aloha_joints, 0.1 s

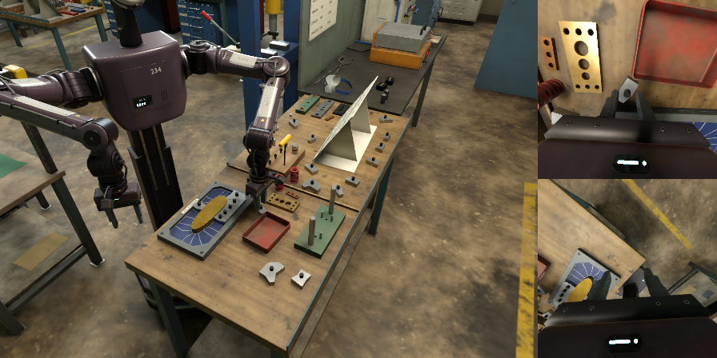R joints 125 45 -130 107 -70 19 -12, 476 -243 1081, 0 1 -100, -36 -93 -1, 59. L joints 86 40 -111 92 -66 -4 -16, 483 207 907, 0 0 -100, 38 -92 0, 32. Torso joints 832. Base. Camera 1315 -316 1826, -64 43 -63, 57 82 -2
[1.500, 0.706, -1.941, 1.602, -1.155, -0.068, -0.288, 0.29, 2.176, 0.788, -2.265, 1.863, -1.214, 0.326, -0.218, 0.54, 0.832, 0.000, 0.000, 0.000]

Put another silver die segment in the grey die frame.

[1.480, 0.692, -1.953, 1.580, -1.131, -0.075, -0.330, 0.29, 2.176, 0.788, -2.265, 1.864, -1.214, 0.326, -0.218, 0.54, 0.832, 0.000, 0.000, 0.000]
